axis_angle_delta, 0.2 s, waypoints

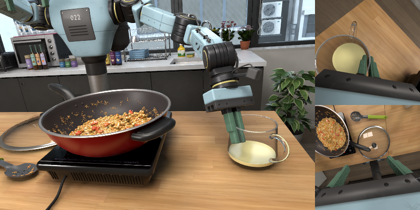R 421 27 433, 0 0 -100, 0 -100 0, 110. L 578 625 76, 46 19 -86, 51 -85 8, 7. Camera 1081 549 349, -92 -20 -34, -19 98 -8

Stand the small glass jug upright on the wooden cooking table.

right position: 0.0 0.0 0.0
left position: 0.0 0.0 -0.4; rotation: 0.94 0.24 0.24 0.2; gripper: 0.0
